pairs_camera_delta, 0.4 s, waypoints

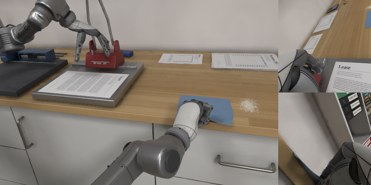R 192 75 703, 71 16 69, 11 -99 12, 0, tips 17 41 136, 19 55 136, 7 47 80, -11 43 72. L -181 -143 933, 6 89 45, -88 26 -39, 104, tips 9 10 133, 25 -112 135, 6 -113 135, -11 -113 131. Camera 1275, -6 -89 -45

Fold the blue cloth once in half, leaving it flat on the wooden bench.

R: position x=+1 y=-5 z=+0 rotation rx=-3.6 ry=+0.4 rz=+0.8 grip=+1 thumb thumb_x=+1 thumb_y=+10 thumb_z=-3 index index_x=+0 index_y=-8 index_z=-3 middle middle_x=+0 middle_y=+0 middle_z=-4 ring ring_x=+0 ring_y=+0 ring_z=-5 | L: position x=+0 y=+0 z=+0 rotation rx=+0.0 ry=+0.0 rz=-0.1
